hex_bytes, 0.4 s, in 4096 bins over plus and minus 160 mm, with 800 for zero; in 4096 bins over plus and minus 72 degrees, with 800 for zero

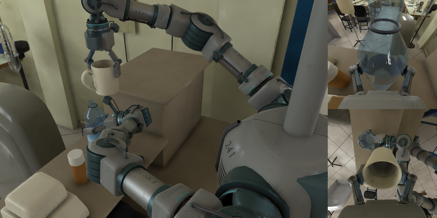R -192 336 786, 0 100 0, 96 0 -29, 78. L -281 579 849, -89 35 30, 32 1 95, 76. Base. Camera 901, -1 51 86, 100 1 0

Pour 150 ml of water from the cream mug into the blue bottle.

8008008008008008004AA89088062D8237FB7F64EB800800800
